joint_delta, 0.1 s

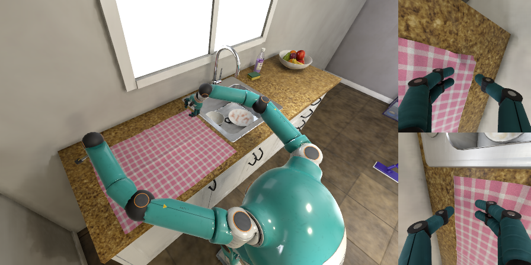R joints 128 41 -77 62 81 -76 -136, 732 -57 983, 49 7 -87, -87 -9 -49, 38, tips 0 -28 146, 12 27 147, -12 27 147. L joints 122 75 -84 48 -86 70 12, 729 501 982, 48 11 -87, 85 16 49, 38, tips 0 28 145, 12 -27 147, -12 -27 147. Torso joints 356. Camera 60 464 1722, 49 -45 -74, -64 -77 5

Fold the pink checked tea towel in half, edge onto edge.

R508513509528561415524499t500500500i500500500m500500500 L512518500494533601436499t500500501i500501500m500501499
